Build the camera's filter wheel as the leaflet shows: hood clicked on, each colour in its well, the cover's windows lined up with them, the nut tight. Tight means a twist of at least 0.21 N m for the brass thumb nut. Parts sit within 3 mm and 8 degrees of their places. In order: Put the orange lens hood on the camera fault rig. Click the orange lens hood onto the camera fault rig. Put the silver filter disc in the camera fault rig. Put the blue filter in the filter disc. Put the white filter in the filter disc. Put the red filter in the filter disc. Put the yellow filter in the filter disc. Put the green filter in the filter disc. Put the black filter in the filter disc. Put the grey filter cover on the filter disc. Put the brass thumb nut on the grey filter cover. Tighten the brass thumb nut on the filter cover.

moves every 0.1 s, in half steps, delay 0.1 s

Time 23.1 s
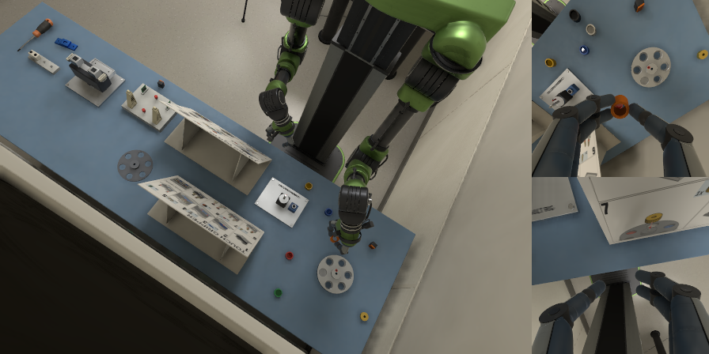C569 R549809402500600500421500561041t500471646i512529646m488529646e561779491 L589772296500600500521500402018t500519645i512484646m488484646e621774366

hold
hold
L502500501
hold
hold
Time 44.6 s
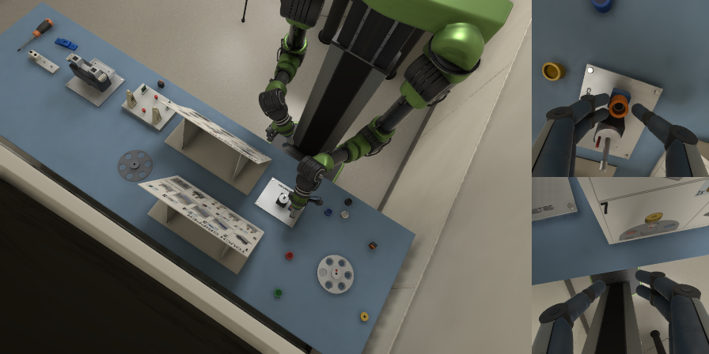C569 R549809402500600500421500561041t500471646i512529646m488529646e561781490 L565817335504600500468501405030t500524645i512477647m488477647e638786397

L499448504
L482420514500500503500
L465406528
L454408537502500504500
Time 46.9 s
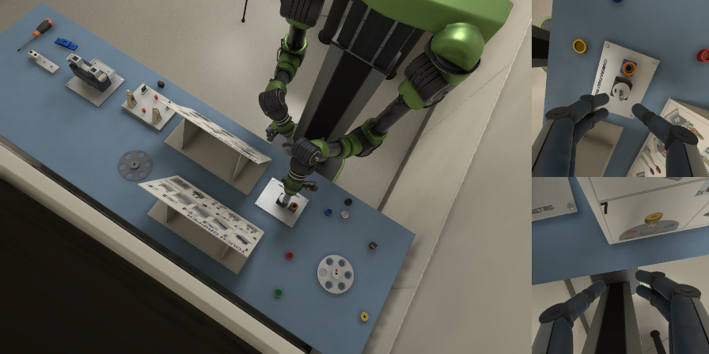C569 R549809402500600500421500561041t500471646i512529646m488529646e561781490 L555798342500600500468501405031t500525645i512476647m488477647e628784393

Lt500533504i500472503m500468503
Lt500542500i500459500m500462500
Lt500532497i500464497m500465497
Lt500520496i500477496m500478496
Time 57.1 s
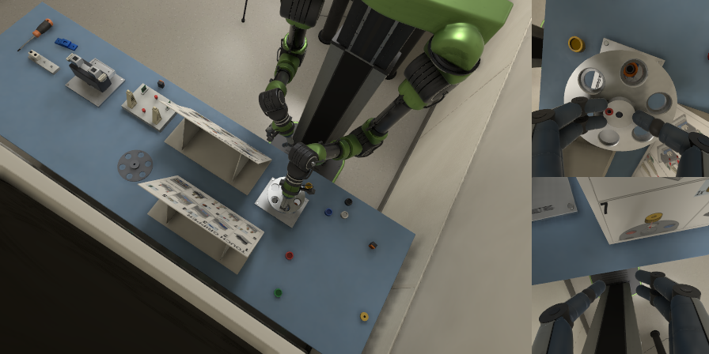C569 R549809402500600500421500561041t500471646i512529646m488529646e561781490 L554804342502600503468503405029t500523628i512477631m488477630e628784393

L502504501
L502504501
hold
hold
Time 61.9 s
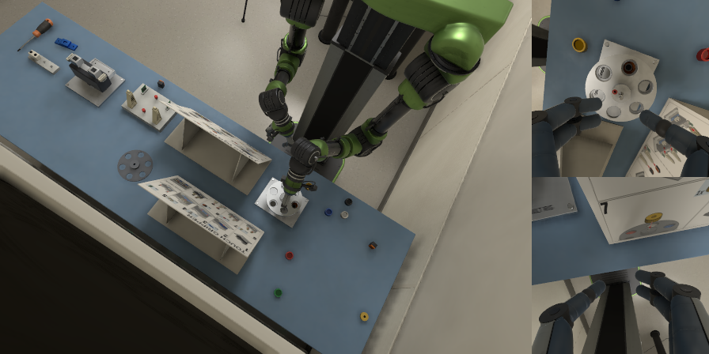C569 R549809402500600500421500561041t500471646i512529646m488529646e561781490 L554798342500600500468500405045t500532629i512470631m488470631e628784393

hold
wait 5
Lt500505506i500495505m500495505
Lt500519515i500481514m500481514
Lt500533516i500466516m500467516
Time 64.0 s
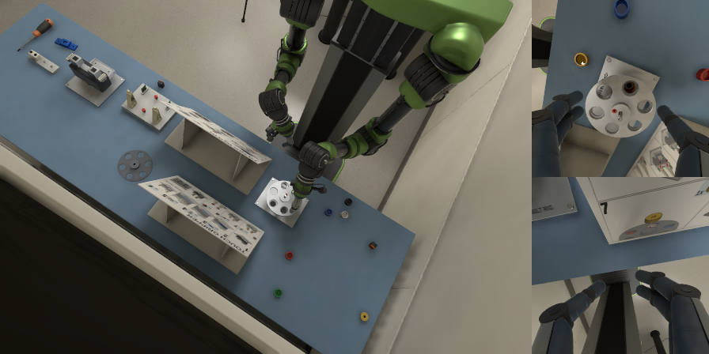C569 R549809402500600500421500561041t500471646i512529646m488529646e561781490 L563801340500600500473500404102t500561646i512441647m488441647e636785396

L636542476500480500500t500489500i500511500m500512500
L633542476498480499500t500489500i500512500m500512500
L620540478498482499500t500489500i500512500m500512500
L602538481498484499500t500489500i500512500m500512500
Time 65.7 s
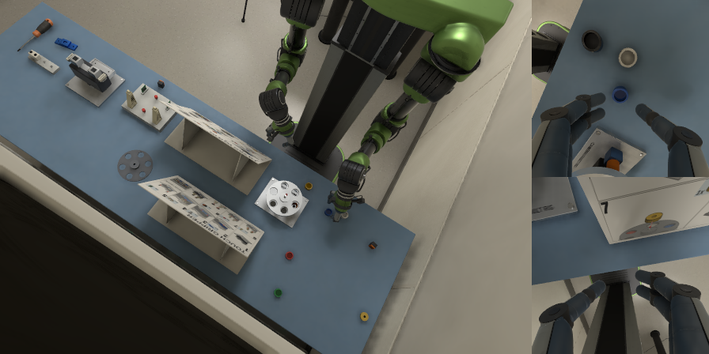C569 R549809402500600500421500561041t500471646i512529646m488529646e561781490 L603816333500600500494500400041t500530645i512471647m488472646e655784415

L503532500
L503530500
L502530501
L500530500
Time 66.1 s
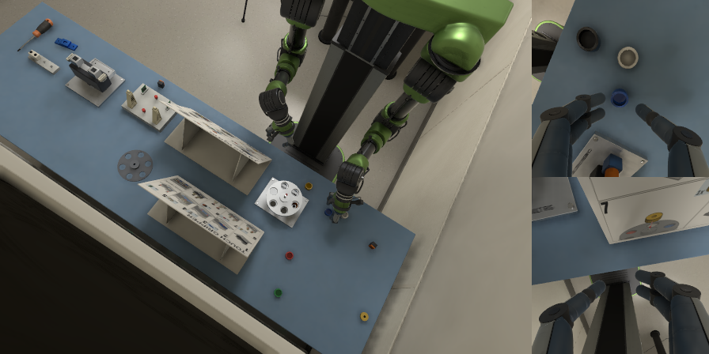C569 R549809402500600500421500561041t500471646i512529646m488529646e561781490 L603820332500600500494500400041t500530646i512471647m488472646e656784416

L500530500
L500524500
L502516501
L502510501
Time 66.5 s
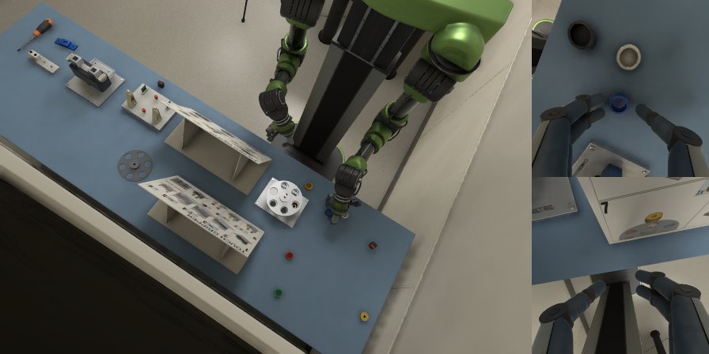C569 R549809402500600500421500561041t500471646i512529646m488529646e561781490 L603825332500600500494500400041t500530646i512471647m488472646e656784417

hold
hold
L499500502502500501500
hold
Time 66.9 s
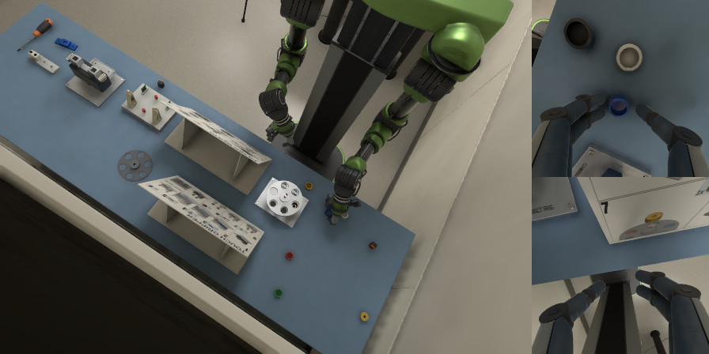C569 R549809402500600500421500561041t500471646i512529646m488529646e561781490 L603827332500600500494500400041t500530646i512471647m488472646e657784417

hold
L502498501
Lt500495500i500505500m500504500
hold
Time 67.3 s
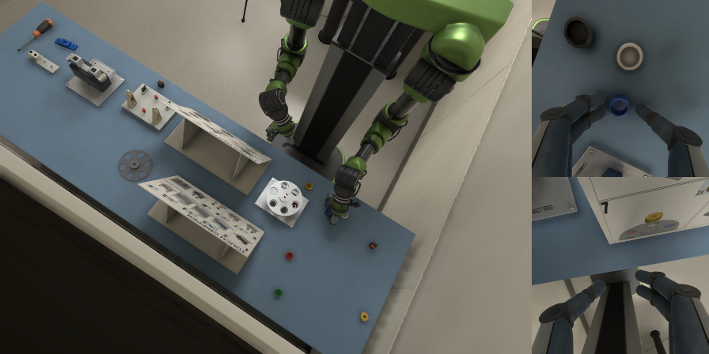C569 R549809402500600500421500561041t500471646i512529646m488529646e561781490 L603827332500600501494500400041t500530646i512471647m488472646e656784417

Lt500495500i500505500m500504500
Lt500495500i500505500m500504500
Lt500495500i500505500m500504500
Lt500495500i500505500m500504500
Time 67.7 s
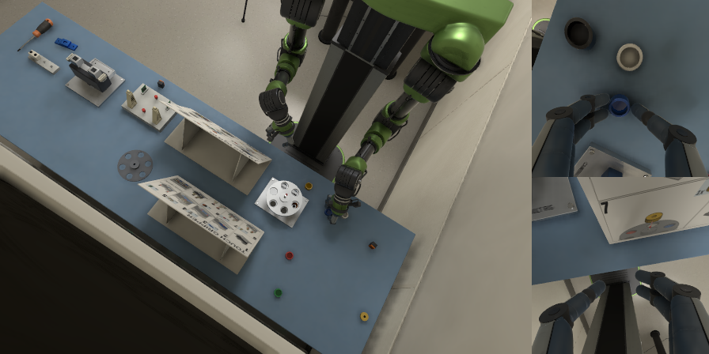C569 R549809402500600500421500561041t500471646i512529646m488529646e561781490 L603826332500600501494500400030t500524646i512477647m488476646e656784417

Lt500495500i500505500m500504500
Lt500499500i500502500m500504500
Lt500498499m500501500
Lt500494498i500504499m500503499
L500486500
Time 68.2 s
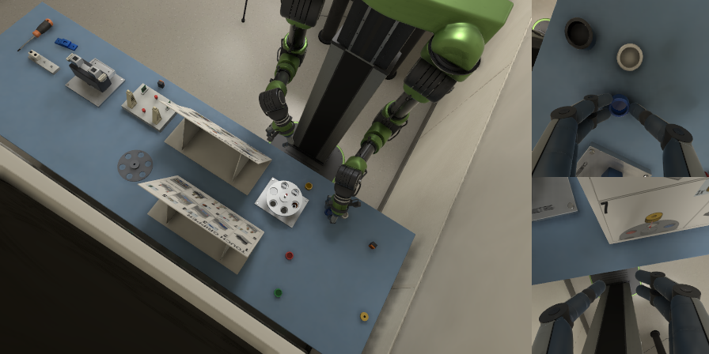C569 R549809402500600500421500561041t500471646i512529646m488529646e561781490 L603826332500600500494500400023t500520646i512481647m488480647e656784417

L499462502t500494498i500505498m500504499
L482436503
L454416504
L418414505
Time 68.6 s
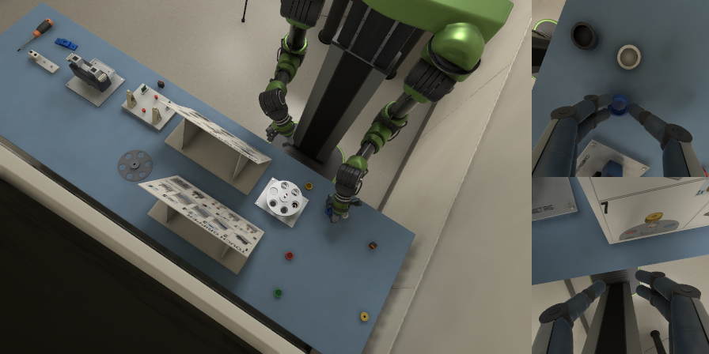C569 R549809402500600500421500561041t500471646i512529646m488529646e561781490 L602822332499600500494500400022t500519645i512481647m488480647e656784416

L393424507
L374438510
L368448511
L365450512500500500500
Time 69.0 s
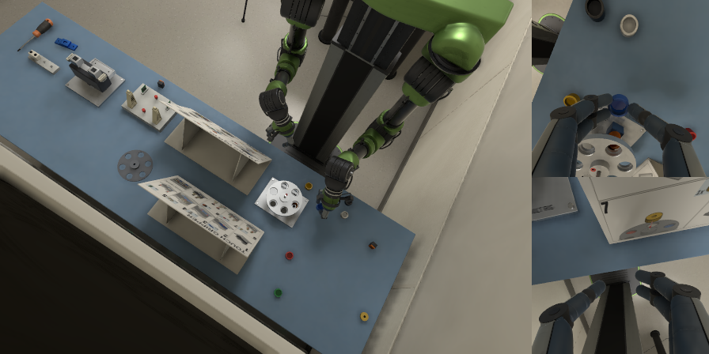C569 R549809402500600500421500561041t500471646i512529646m488529646e561781490 L590810333500600500494500400022t500519645i512481647m488480647e648786404

L365452512
L363454510
L363458510
L374472510
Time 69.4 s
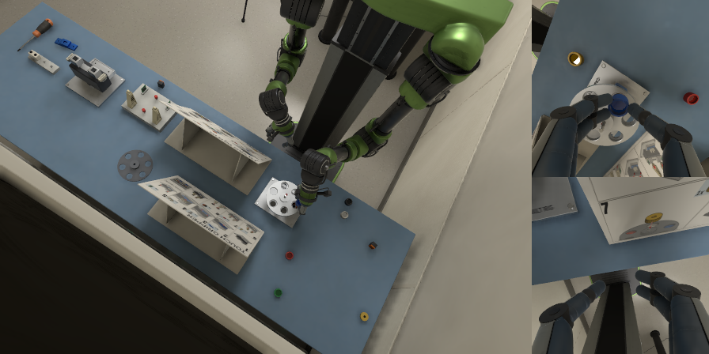C569 R549809402500600500421500561041t500471646i512529646m488529646e561781490 L565802335500600500494500400022t500519645i512481647m488480647e631785393

L393494510
L424514508
L455528506
L482526503
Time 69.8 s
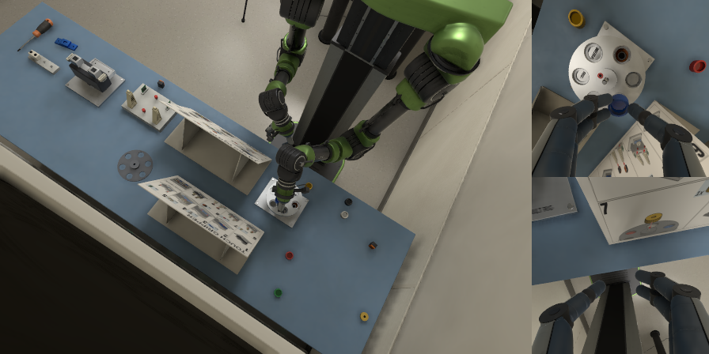C569 R549809402500600500421500561041t500471646i512529646m488529646e561781490 L547799336500600500494500400022t500519645i512481647m488480647e617781388

L496518502
hold
hold
hold
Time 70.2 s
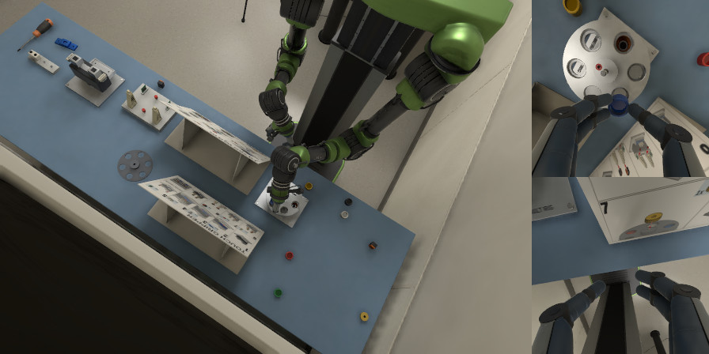C569 R549809402500600500421500561041t500471646i512529646m488529646e561781490 L543803336500600500494500400022t500519645i512481647m488480647e616781388

hold
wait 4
L503500500t500495499m500505498
hold
hold
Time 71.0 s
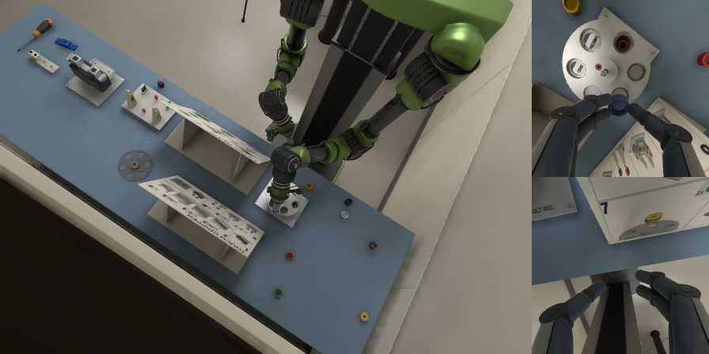C569 R549809402500600500421500561041t500471646i512529646m488529646e561781490 L543803336500600500494500400022t500519645i512481646m488480646e616781388

L504510498
L504522498
L506530500
L504532501
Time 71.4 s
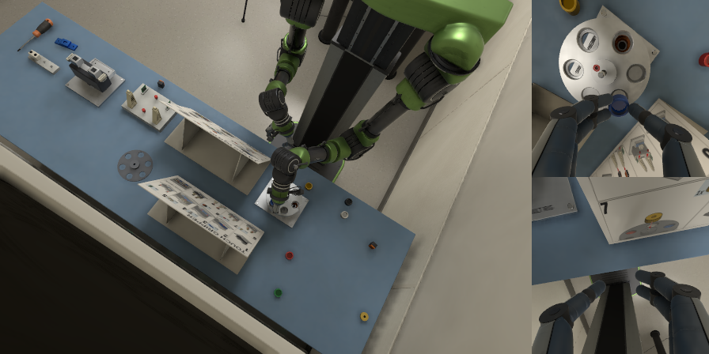C569 R549809402500600500421500561041t500471646i512529646m488529646e561781490 L544805336500600500494500400022t500519646i512481646m488480646e617781388

L503528500
L503522500
L502514501
L502508501
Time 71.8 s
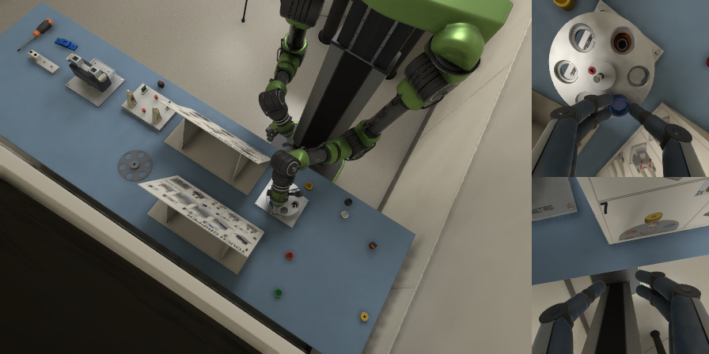C569 R549809402500600500421500561041t500471646i512529646m488529646e561781490 L544810335500600500494500400022t500519646i512481646m488480646e619781389

hold
hold
hold
Lt500496498i500503499m500503499
Lt500498500i500501500m500501500
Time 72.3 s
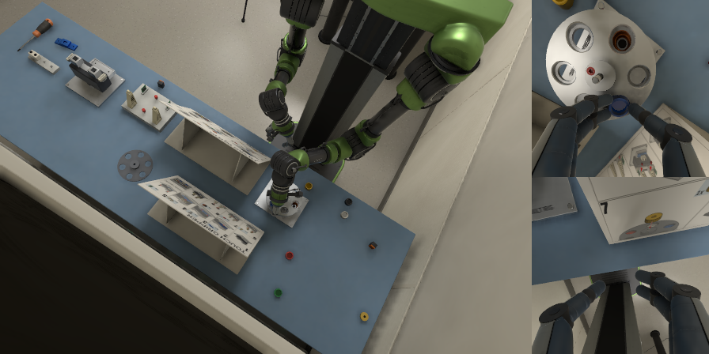C569 R549809402500600500421500561041t500471646i512529646m488529646e561781490 L544811335500600500494500400022t500519646i512481646m488480646e619782389

Lt500501500i500499500m500499500
Lt500502500i500498500m500498500
Lt500503500i500497500m500497500
Lt500504500i500496500m500496500
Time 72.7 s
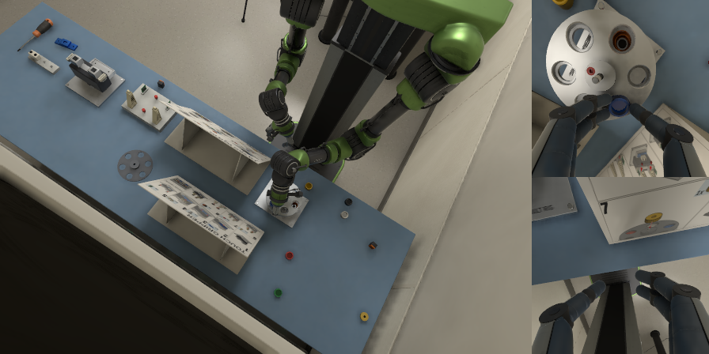C569 R549809402500600500421500561041t500471646i512529646m488529646e561781490 L544811335500600500494500400025t500521646i512480646m488479646e619782389

Lt500505500
Lt500503500m500499500
Li500498500
Li500499500m500499500
L502494501
L503472500
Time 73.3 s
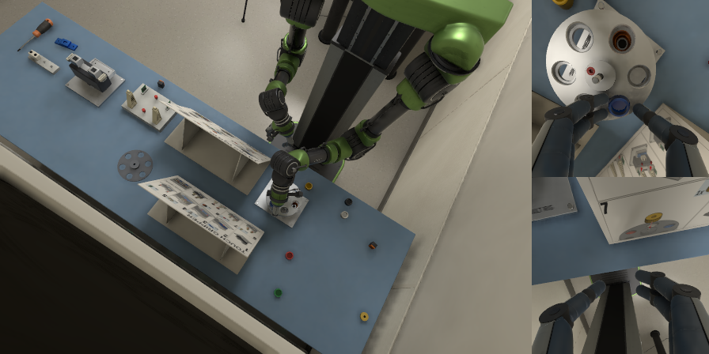C569 R549809402500600500421500561041t500471646i512529646m488529646e561781490 L544811335500600500494500400033t500526646i512476647m488476646e619782389

L510448501500498500500
L542438497500490500500
L585444494500482500500
L620466491500476500500
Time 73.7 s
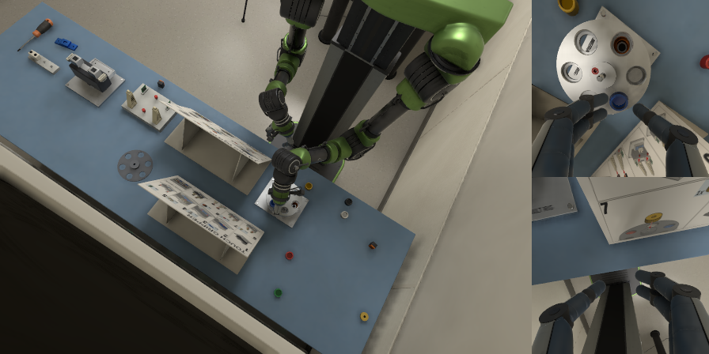C569 R549809402500600500421500561041t500471646i512529646m488529646e561781490 L545804335500600500495500400034t500526646i512476647m488475646e618781389

L638486491500474500500
L645504489501474498500
L647514490501474498500
L647516490500474497500
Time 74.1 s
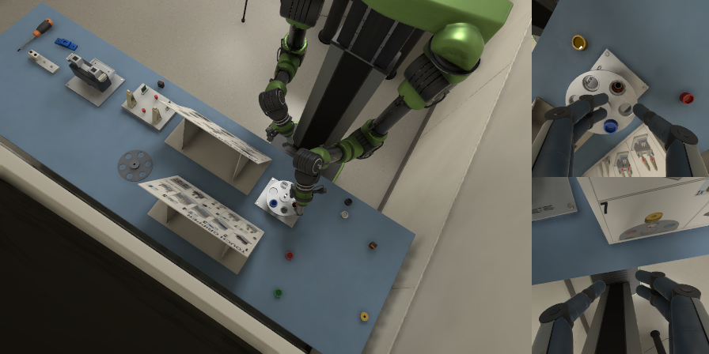C569 R549809402500600500421500561041t500471646i512529646m488529646e561781490 L566801334499600500509500400034t500526646i512476647m488475646e630784392

L647518490500474497500
L647516490498472499500
L647518490498472499500
L644520491498472499500
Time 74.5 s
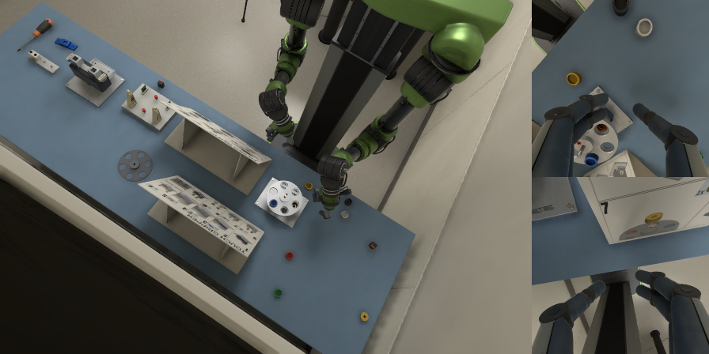C569 R549809402500600500421500561041t500471646i512529646m488529646e561781490 L589804332499600500523501403034t500526646i512476647m488475646e643786401

L638526491500474497500
L619536492498476499500
L596548494498480499500
L559550496498486499500
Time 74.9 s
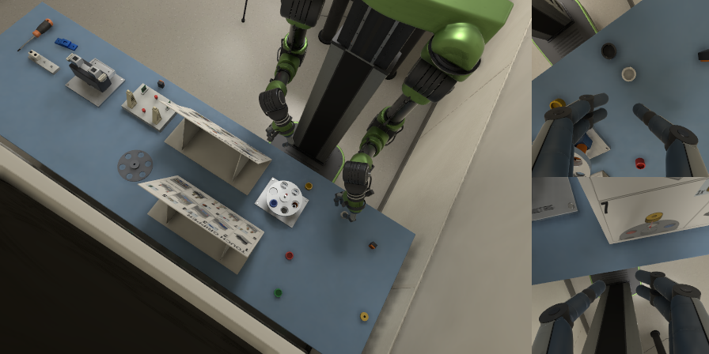C569 R549809402500600500421500561041t500471646i512529646m488529646e561781490 L612808330499600500538500407034t500526646i512476647m488475646e651785411

L530544499500490500500
L510528501
L502516501
L500506500
